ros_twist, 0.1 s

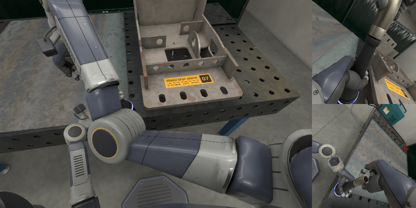R 477 171 304, 6 -31 -95, 19 94 -29, 4, tips 3 33 125, 27 61 126, 6 44 69, -10 41 62, -21 40 56. L 499 84 142, 33 -92 -22, -94 -34 1, 0, tips 16 -40 121, 21 -54 123, 5 -55 119, -12 -70 120, -27 -87 110. Head -9 56. Camera 102 -10 641, 55 -9 -83, -15 -99 0

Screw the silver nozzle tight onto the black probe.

right_twist: {linear: {x: 0.000, y: 0.000, z: 0.000}, angular: {x: 0.00, y: 0.00, z: 0.00}}
right_gripper: {position: 0.000}
right_thumb: {thumb_x: 0.020, thumb_y: -0.010, thumb_z: 0.001}
right_index: {index_x: -0.011, index_y: -0.002, index_z: -0.003}
right_middle: {middle_x: 0.000, middle_y: 0.000, middle_z: 0.000}
right_ring: {ring_x: 0.000, ring_y: 0.000, ring_z: 0.000}
right_little: {little_x: 0.000, little_y: 0.000, little_z: 0.000}
left_twist: {linear: {x: 0.000, y: 0.000, z: 0.000}, angular: {x: 0.00, y: 0.00, z: 0.00}}
left_gripper: {position: 0.000}
left_thumb: {thumb_x: 0.000, thumb_y: 0.000, thumb_z: 0.000}
left_index: {index_x: 0.000, index_y: 0.000, index_z: 0.000}
left_middle: {middle_x: 0.000, middle_y: 0.000, middle_z: 0.000}
left_ring: {ring_x: 0.000, ring_y: 0.000, ring_z: 0.000}
left_little: {little_x: 0.000, little_y: 0.000, little_z: 0.000}
head: {pan: 0.00, tilt: 0.00}
